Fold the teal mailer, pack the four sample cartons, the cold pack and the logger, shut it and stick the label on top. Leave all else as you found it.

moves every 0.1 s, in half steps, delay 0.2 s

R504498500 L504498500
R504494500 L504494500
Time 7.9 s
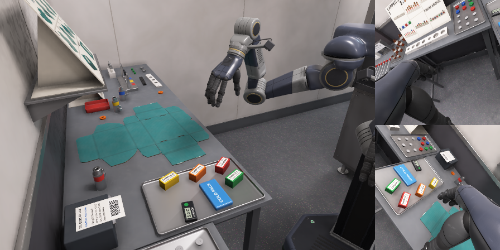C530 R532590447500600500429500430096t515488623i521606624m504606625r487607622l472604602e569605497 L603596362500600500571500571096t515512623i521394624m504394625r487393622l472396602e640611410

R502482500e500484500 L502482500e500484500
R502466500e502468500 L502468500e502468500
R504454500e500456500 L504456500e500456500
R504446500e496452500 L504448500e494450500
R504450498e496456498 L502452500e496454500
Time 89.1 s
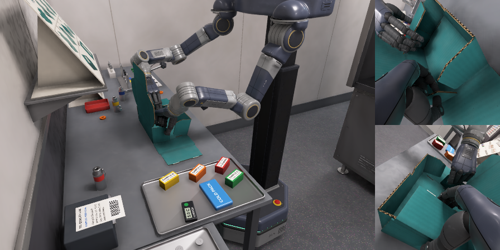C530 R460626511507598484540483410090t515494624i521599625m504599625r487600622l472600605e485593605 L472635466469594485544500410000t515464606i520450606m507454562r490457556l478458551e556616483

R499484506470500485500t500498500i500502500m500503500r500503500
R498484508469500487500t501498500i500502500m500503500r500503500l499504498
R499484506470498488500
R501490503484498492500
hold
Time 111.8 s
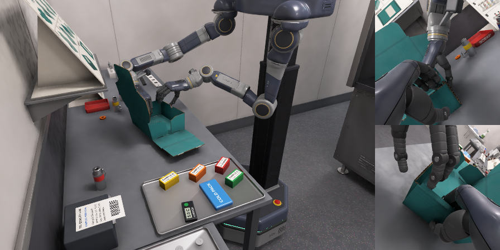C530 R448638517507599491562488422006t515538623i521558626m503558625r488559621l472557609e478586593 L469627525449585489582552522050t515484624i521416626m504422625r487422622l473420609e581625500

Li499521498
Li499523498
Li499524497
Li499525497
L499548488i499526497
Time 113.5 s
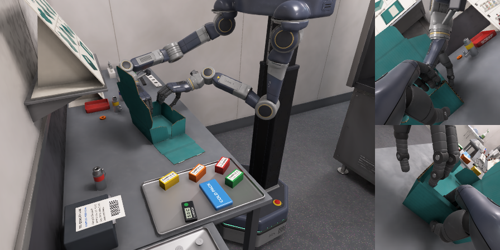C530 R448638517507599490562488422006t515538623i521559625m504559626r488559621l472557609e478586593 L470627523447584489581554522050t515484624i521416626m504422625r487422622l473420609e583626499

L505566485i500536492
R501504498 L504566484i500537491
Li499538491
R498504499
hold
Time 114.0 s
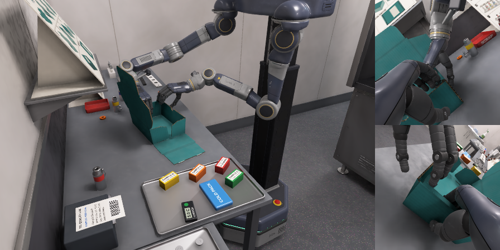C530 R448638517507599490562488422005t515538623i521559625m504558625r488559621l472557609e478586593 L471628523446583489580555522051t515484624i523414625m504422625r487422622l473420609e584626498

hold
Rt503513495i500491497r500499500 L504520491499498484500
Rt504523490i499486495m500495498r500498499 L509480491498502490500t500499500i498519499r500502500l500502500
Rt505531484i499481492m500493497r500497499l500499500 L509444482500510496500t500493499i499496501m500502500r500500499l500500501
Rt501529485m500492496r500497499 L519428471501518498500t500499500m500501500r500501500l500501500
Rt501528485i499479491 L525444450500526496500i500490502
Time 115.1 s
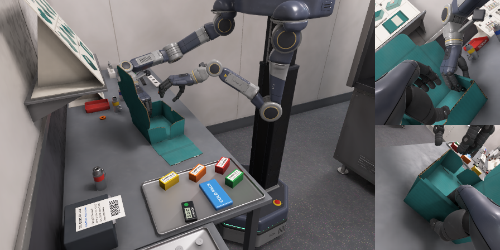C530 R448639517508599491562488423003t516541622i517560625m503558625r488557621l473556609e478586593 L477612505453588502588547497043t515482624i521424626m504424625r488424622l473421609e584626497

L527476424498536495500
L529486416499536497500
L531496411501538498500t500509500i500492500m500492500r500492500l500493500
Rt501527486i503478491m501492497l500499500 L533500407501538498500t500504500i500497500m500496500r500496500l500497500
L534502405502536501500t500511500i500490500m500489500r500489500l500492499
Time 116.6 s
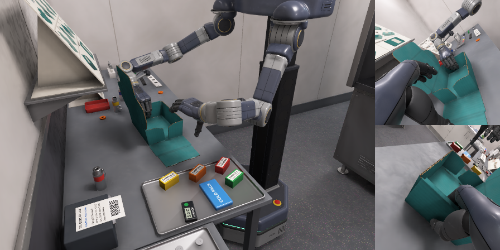C530 R448639517508599491562488422002t516541622i516560625m503558625r488557621l473555609e478586593 L497609443467585542553553434096t515512623i521395624m504394625r487395622l472396602e562611459

hold
L501502503
Rt500527486i504476490m501493497r500499500l499499500
hold
hold
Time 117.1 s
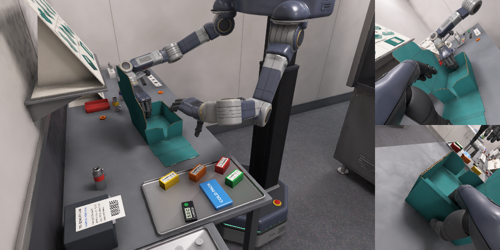C530 R448639517508599491562488422002t515541622i516560625m503558625r488557621l473555609e478586593 L497609443468585542553553434096t515512623i521394624m504394625r487393622l472396602e562611460

Ri501478491
hold
Rt497527485i498480491
Rt496527486i494484494l501499499
hold
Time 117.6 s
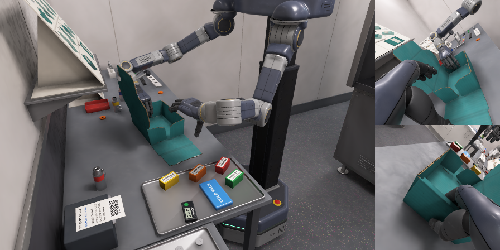C530 R448639517508599491562488422003t518540623i527559626m504558625r488557621l472556610e478586593 L497609443468585542553553434096t515512623i521394624m504394625r487393622l472396602e562611460

Rt499528485i499480491l503497499
hold
Ri497481492l503497499
Rt498527486i495483493
hold
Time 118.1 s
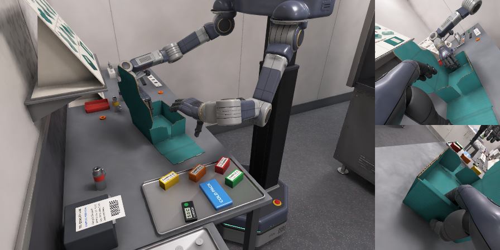C530 R448639517508599491562488422003t516540623i526559626m504558625r488557621l472556610e478586593 L497609443468585542553553434096t515512623i521394624m504394625r487393622l472396602e562611460

Rt499528486i498481492m500494498l503497499
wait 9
Rt500528485l503498499
hold
Ri496480491l503498499
hold
hold
Ri498479491r500497499l501499499
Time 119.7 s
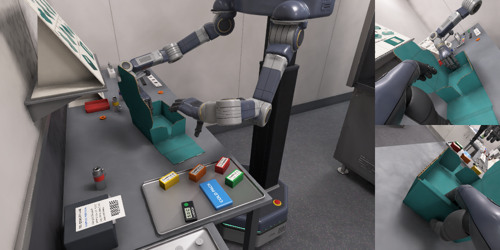C530 R448639517508599491562488422003t515541623i522560626m503558626r488558621l474557609e478586593 L497609443468585542553553434096t515512623i521394624m504394625r487393622l472396602e562611460

hold
hold
hold
hold
hold
hold
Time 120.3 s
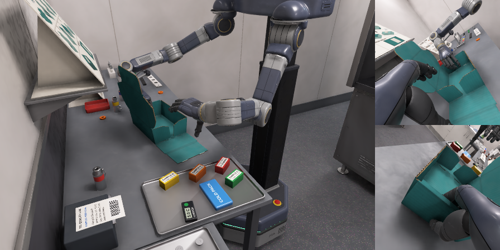C530 R448639517508599491562488422003t516540623i527559626m504558626r487557621l474558609e478586593 L497609443468585542553553434096t515512623i521394624m504394625r487393622l472396602e562611460

hold
Ri493480491l500499500
hold
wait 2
Rt503528486m501493497r501496499l500498499
hold
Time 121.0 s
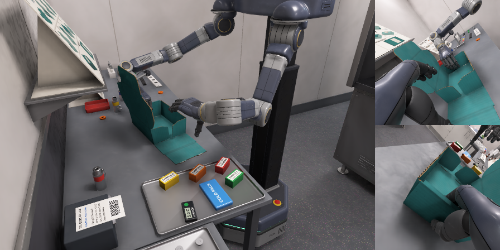C530 R448639517508599491562488422003t513541622i519559626m503559626r487558622l474558609e478586593 L497609443468585542553553434096t515512623i521394624m504394625r487393622l472396602e562611460

R502500501
hold
Rt504528486i501478491l500499500
R504500502498502499500
R506500505490504493500
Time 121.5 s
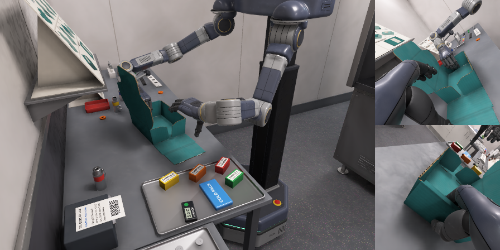C530 R448639517508599491562488422003t514541623i521559626m504559626r488558622l473557609e478586593 L497609443468585542553553434096t515512623i521394624m504394625r487393622l472396602e562611460

R511500510483504489500
R512500513480504486500
R513500511480504486500
R511500510480504486500
R511500510480504486500
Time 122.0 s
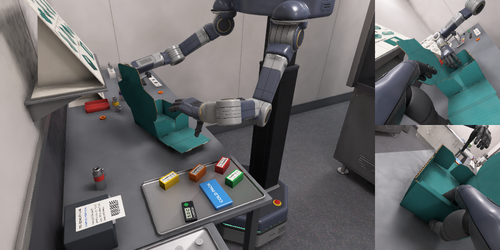C530 R450639518517596476557471423003t516539623i528557626m504558626r488558622l473559609e482591597 L497609444468585542553553434096t515512623i521394624m504394625r487393622l472396602e562611460

R513498511480504486500i491479490m501495498r500495498l500497499
R513498509480506486500
R511498510480506486500
R509500509484504487500 L501504503500502500500t500496502i500504501m500504500r500504500l500503502
R507500504490502493500t502529485i493478489r501495498 L495518502502512501500e500492487
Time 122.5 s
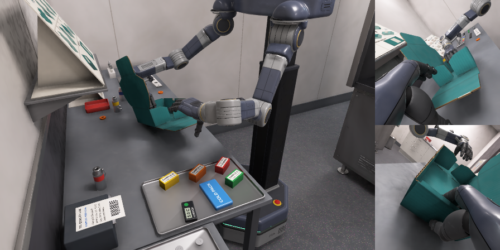C530 R453638520527587458548450428003t516540623i527558626m505558626r487557622l473558609e486597599 L497609443468585542553553434096t515512623i521394624m504394625r487393622l472396602e562611460

L490528506503518504500t500490502i500508501m500505500r500505500l500503502e503488477
Rt503530484 L488526514501512503500i500507501m500505500r500504500l500503502e511496487
Ri498478490l501499500 L490518524501504503500t500489500i500511500m500510500r500509500l500508504e514506498
L490510533504500502500t500490500i500511500m500512500r500511500l500509504e515512505
R504498502504500502500 L490504533505500503500t500490500i500510500m500512500r500511500l500509504e513510506
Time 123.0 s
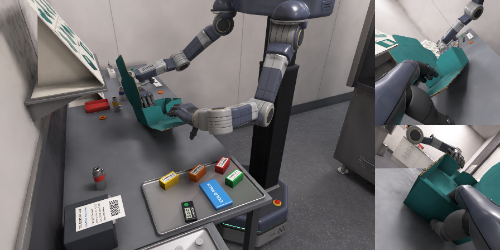C530 R454638520530584454546446430003t515541623i522559626m505558626r488556621l473557609e487599599 L494615447471584546545555430083t515501625i521405626m504402625r487401622l472401605e564610457

R504498500512500508500t502529485i493476488e493488510 L492498525t500496500i500502500m500502500r500508500l500506502
R504498496520500514500 L494496517t500500499i501500500m500501500r500502500l500505501
R504498496523500516500 L496498513t500497500i500503500m500505500r500504500l501505500
R505498494526500515500t504529485i497478490 L495498515t501493500m500503500r500505500l500504500
R505498494526500515500i498479491 L493498519l500502500
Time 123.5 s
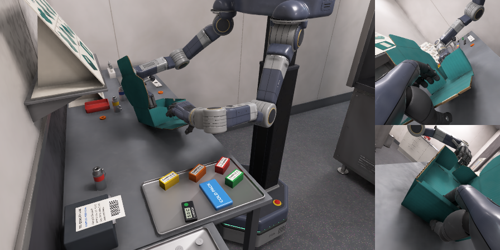C530 R454639520522592466550460423003t515540623i521558625m505558626r488557622l473558609e486596602 L491615453470582548545557431067t515494624i521413626m504412625r487412622l472413609e565612459

R505498494523500516500 L491498522t501492500i500504500m500502500r500506500l500503500
R507500495523500516500t504530484i496478489r501495498 L491498522t500494500i500504500m500503500r500505500l500504500
R506500496523500516500t501530484i490476487l499500500 L489494526t500501500i501500500r500501500l500502500
R506502496521500515500 L483482538496500498500t499504500i500498500r500497500l500497500
R504502496517500511500t503531484i496479490l499500500 L475474550491500496500t500504500i500498500
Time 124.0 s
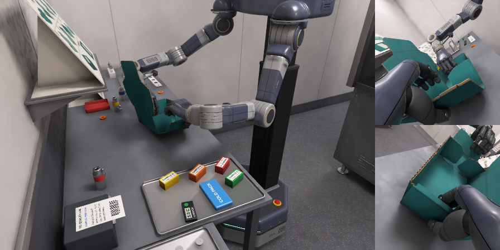C530 R454639519507599489554487417004t516538623i524557625m505557626r488556621l474557609e483592602 L489614458470582548545557431054t515486624i521419626m504417625r487420622l472419609e565613462

R503500499508500506500t505532483i497481491m500496498e488486496 L472476555488500492500t500501500
L471480557488498492500
R502500501500500500500t506533483i500483493l500499500 L472488560487500494500t501498500
Ri498481492 L472494560487500494500t501497500
L473500558487500491500t501496500
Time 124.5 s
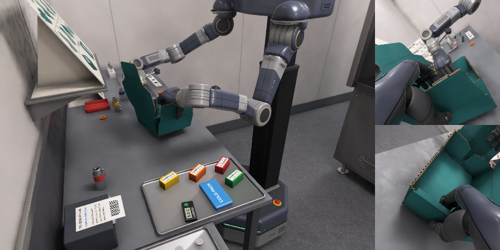C530 R454639519502600497555496416004t515538623i522557625m505557626r488556621l473557609e481589602 L481609473475589539548546425061t514493624i521417626m504417625r487417622l472415609e561613465

L479492546488500492500t501496500
L497462510493500496500t501495500
L514440476t501492500
L528440449t501493500
L535456435504500502500t500497500i500501500m500501500r500504500l500504500
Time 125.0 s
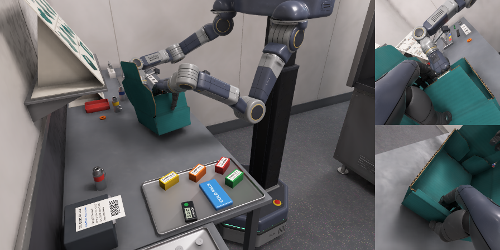C530 R454639519502600497555496416004t515539623i522557625m505558626r488557621l473556609e481589602 L478602479481593530551536422058t515490624i521417626m504417625r487417622l472415609e555609463

L538478428505500503500t500499500r500501500l500501500e520484456
L540496424505500503500t500499500i500500499r500502500l500501500e541486445
L541508422504500504500t500495500i500502500m500501500e551486443
L541518422505502503500t500498500i500503500m500503500r500502500l500502500e550486449
L536530424505506503500t500495500m500502500e543482454
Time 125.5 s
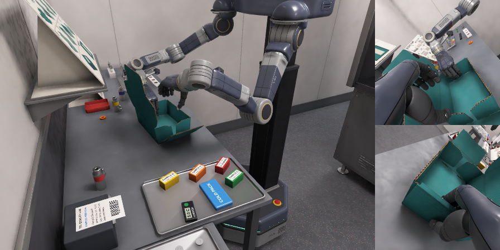C530 R454639519502600497555496416004t516539623i522558626m505558626r488557622l473556609e481589602 L488597459478591534549541423053t516486624i521418625m504418625r487419622l472416609e563605451

L529540428505508503500t499500500i500501500l500501500e531480464
Rt506532483m500496499l501498499 L526546430505510503500t500497500i500502500m500501500r500503500l500503500e523476467
L522544442505510503500t500490498i500506499m500504499e514476471
L513524469t500501500i500501500m500501500l500502500e505484485
Lt500503500i500501500m500502500
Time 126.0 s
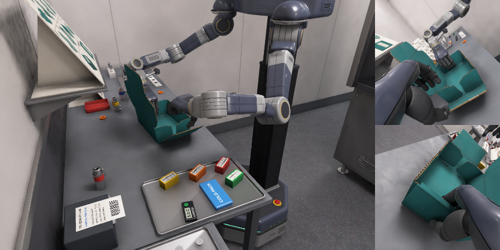C530 R454639519502600497555497416004t516539623i522558626m505558626r488557622l473556609e481589602 L496608439478588541543547422044t515480624i521423625m504421625r488422622l472420609e571600441

Ri497479490l501500500 L501498503
hold
L504504500
Rt502531483i492477488l499500500 L517522493500496500500
L530540486500494500500
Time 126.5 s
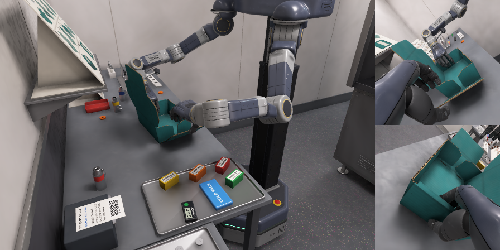C530 R454639519502600497555496416003t520539623i529557625m505558626r488556621l474557609e481589602 L497609438478588541542547422045t515483624i521423625m504423625r488423622l472421609e571599440

Rt501532482l500499500 L531546487499494502500
Ri498480491m500496498l499499500 L524546492499496502500
R500500500t505531483i500481492 L510548503500498500500
L495542515t500501500i500498500m500499500r500498500l500499500
Rt505530484i503483493m500495498l500499500 L482520536
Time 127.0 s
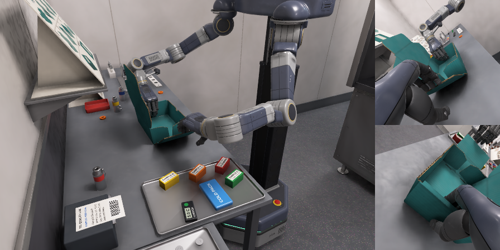C530 R454639519502600497555497416003t516540623i517558625m505558626r488556621l473556609e481589602 L503622435476588540545547424043t515483624i521427625m504423625r488423622l472421609e577605444

L472502551t500503500i500485502m500497500r500497500l500497500
L468496560i501478504m500498500
Rt504532482i500482492m500497498l500499500 L466494564t500503500i501472504m500497500r500497500l500497500
L471482553i500495500e493506510
L475480550t500503501m500497500r500497500l500497500
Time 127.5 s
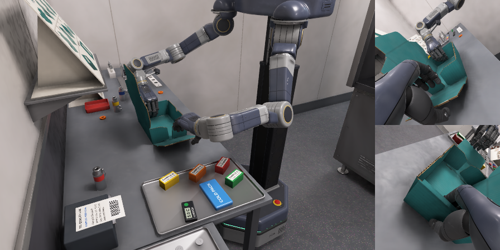C530 R454639519502600497555496416003t517541623i520559625m504558626r489556621l473555609e481589602 L496623447476588540545547424053t515486624i521416626m504420625r487420622l472418609e575608449

Rt502530484i499479491m500495498l500499500 L475482550i500504500
L473484549t500502500
L473492549
Ri504482493l500499500 L474500552
L474508552
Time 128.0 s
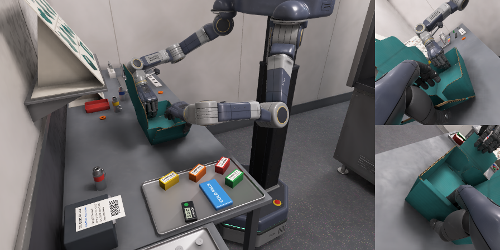C530 R454639519502600497555496416003t516541622i516559625m504558626r488556621l473554609e481589602 L488619460476588540545547424057t515489624i521417626m504417625r487417622l472414609e572610452

L476514548
Rt502529484i502480492 L477522547t500499500
L479526541498500499500
L486524529491500496500
Rt501529484i500478491 L491524518480500490500
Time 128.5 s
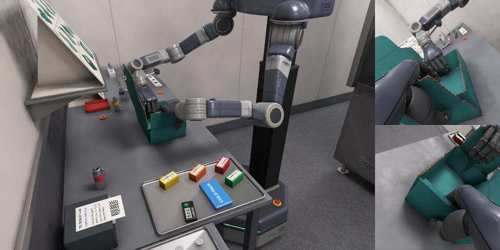C530 R454639519502600497555496416003t518541622i520560626m504558626r488556621l473553609e481589602 L481623473477589540545546424058t515491624i521417626m504417625r487417622l472414609e570612457

L494530513477500484500t500497501
L496530507477498484500
Rt497530484i495476490r500498499 L499530502487498489500e497496492
Lt501496500
L501524498t501493500
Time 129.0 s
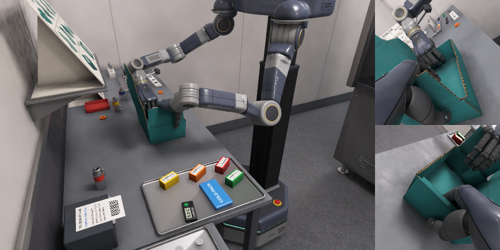C530 R455639519502600497554496416003t521541623i524560626m504557626r489554621l473553609e481589602 L480625475484597521549526417061t514493625i521417626m504417625r487417622l472415609e567610454

Ri501479491 L500522500504500496500t502491500
Lt502488500
Lt502487500
Rt497529484i496477489 Lt502486499
Lt502485499
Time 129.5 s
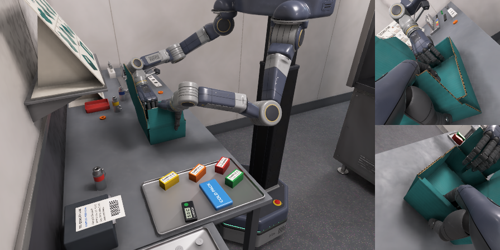C530 R454639519502600497554496416003t520540623i525559626m504557626r488554620l473553609e481589601 L480625475485597520550525417063t514495624i521417626m504417625r487417622l472415609e567610454

Lt502487499i500497500m500497500r500497500l500499500
Rt499530484i501479491m500497499r500499500 L504502497l501498500
L507472490503502495500t503486500
L509454473507504499500t503491500i500498500m500498500r500498500
R504500502t497530484i493477489r500497499 L513448455515508505500t501497500l500498500
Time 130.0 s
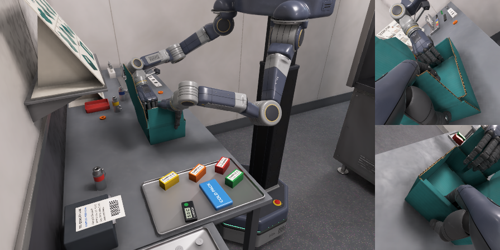C530 R454639519502600497554496416003t518540623i526559626m504558626r488556621l473554609e481589602 L480623474487597520550524417056t516486624i521415626m504415625r487414622l473413609e566609453

L518454442517510506500t500501500
L519462436514510507500t499500500i500503500m500503500r500502500l499500500
Rt498531483r501496498l502498499 L518472433511510505500t499504500i500501500m500501500r500501500l500501500
L516482432507508504500i500502500m500502500r500502500l500501500
L517486430504506502500t499506500i499500500m500499500r500500499l500501500
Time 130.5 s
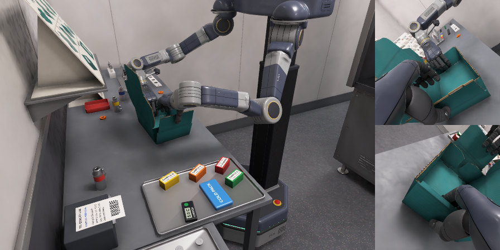C530 R454639519502600497555496416003t516540623i524559626m504558626r488556622l472555609e481589602 L484612458484593533541537416054t517485624i521415626m504415625r487414622l472412609e564602446

L520486429502506501500t499501500m500501500r500501500
Rm501496498r500497499l503498499 L521494430504504502500t499498500i500501500r500503500l500504500
L522506433505502503500t500491500i500504500m500502500r500506500l500506500
L524514434507500504500t500496500m500505500r500505500l500504500
L526516435507500504500t500497500i500505500m500505500r500505500l500504500
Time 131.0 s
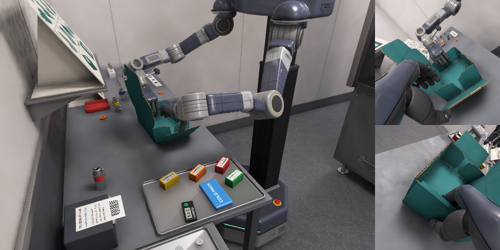C530 R454639519502600497555496416003t516540623i524559626m505558626r488557621l473555609e481589602 L489610439483591539536542417055t515486624i521417626m504416625r487418622l472416609e563593439

Rt499530484m500496499r500496498l502499499 L521528450505500503500i500505500m500505500
L510546476t500499500i500501500m500501500
L502562496500500500500t500490499i500504499m500502499
Rt499530483l501500500 L499568506t500497500m500501500
L501552507t500492499i500506499m500503499
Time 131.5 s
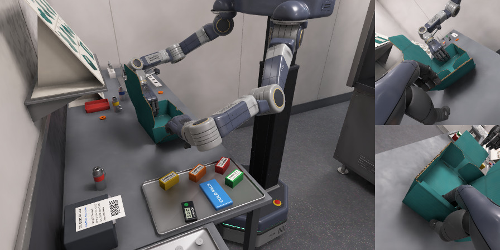C530 R454639519502600497555497416003t516540623i524559626m505558626r488557621l474556609e481589602 L492621428481588543535547419045t516481624i521422625m504421625r487422622l472420609e561588436

L502522505t499506501i500499501m500501501
hold
hold
Rt500530484r501496498l499500499
hold
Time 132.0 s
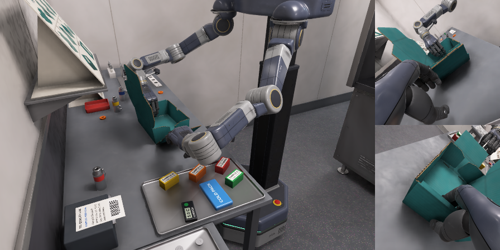C530 R454639519502600497554496416003t516540623i524559626m505558627r488557621l475556609e481589602 L492628429481588543535547419045t515483625i521423626m504423626r487422622l472420609e560589437

hold
L503496504
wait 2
L504498504500498500500e506500496
L519500516500492500500e538534505
L533500528500486500500t501502500i500499500m500499500r500499500l500499500e564566521
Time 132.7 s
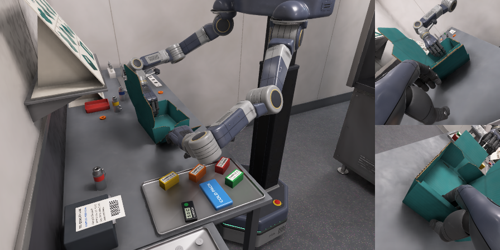C530 R454639519502600497554496416003t516540623i524559626m505558627r488557621l474557608e481589602 L492627429481588543535547419045t514483625i521423626m504423626r487422622l472420609e562590437

L531492536504486502500
L521482539505490503500
L504476542t500503500i500496500m500496500r500496500l500497500
Rt501530484m500495498r501496499l500501501 L489474544504500502500t500501500i500498500m500498500r500498500l500499500
L479476546502500501500t500504500i500496500m500495500r500496500l500496500
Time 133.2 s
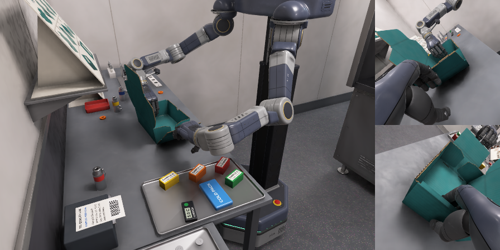C530 R454639519502600497555496416003t516540623i524559626m505558627r488557621l474557608e481589602 L498625437476587542543549424048t515485625i521422626m504422626r487422622l472419609e574604444

L477480547496500498500t500502500i500498500m500498500r500499500l500498500
L477484547t500503500i500497500m500496500r500498500l500497500
Rl499499500 L476486548496500498500m500497499
L476490548498500499500
L479492547r500499500
